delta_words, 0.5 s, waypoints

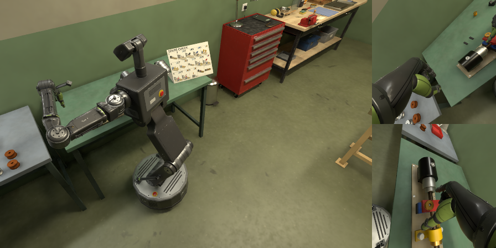R -512 1011 1243, 2 100 0, -99 1 -13, 70, tips 16 -12 123, 15 104 124, 7 44 74, -10 40 66, -22 40 60. L -745 824 994, 0 100 0, 49 0 -87, 13, tips 15 -27 124, 15 -67 125, 6 -43 74, -10 -40 66, -21 -39 59. Base. Camera 1980, 0 71 71, 100 0 0

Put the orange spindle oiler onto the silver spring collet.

R left 7 up 22 away 49 ccw 2 close 23t499517502i500486502m500500500r500500499l500500500 L right 0 tipaway 0 close 1t500500500i500500500m500500500r500500500l501500499 B500500500
